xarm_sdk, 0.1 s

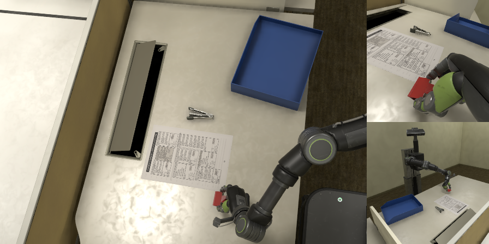R 553 56 50, 51 -2 -86, -3 -100 0, 29, tips 16 18 113, 17 77 113, 6 50 64, -12 46 59, -25 44 54. Camera 468 384 1492, 17 -37 -91, -98 -18 -10
arm.set_servo_cartesian([552.6, 55.7, 50.3, -179.9, -30.4, -2.0])
arm.set_gripper_position(297)
arm.move_thumb(16.0, 18.3, 113.1)
arm.move_index(17.2, 77.2, 113.2)
arm.move_middle(6.4, 50.2, 64.3)
arm.move_ring(-12.1, 45.9, 58.9)
arm.move_little(-25.2, 43.9, 54.2)

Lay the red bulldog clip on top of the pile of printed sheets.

arm.set_servo_cartesian([558.5, 49.6, 69.7, -179.9, -30.3, -2.0])
arm.set_gripper_position(145)
arm.move_thumb(18.0, 30.7, 111.2)
arm.move_index(19.2, 64.2, 112.2)
arm.move_middle(6.4, 50.1, 63.1)
arm.move_ring(-12.1, 45.9, 57.8)
arm.move_little(-25.2, 43.9, 52.2)
